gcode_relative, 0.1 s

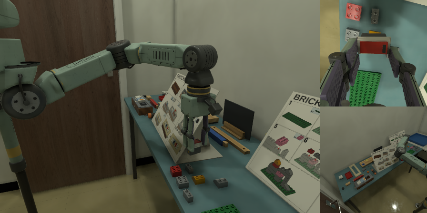R 720 -205 896, 2 0 -100, 99 15 2, 44. Base. Camera 463 -674 1184, 28 91 -32, 96 -29 -1

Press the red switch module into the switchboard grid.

G91 G1 X-4.9 Y27.2 Z0.2 A0.0 B0.0 C-0.2 S30.1
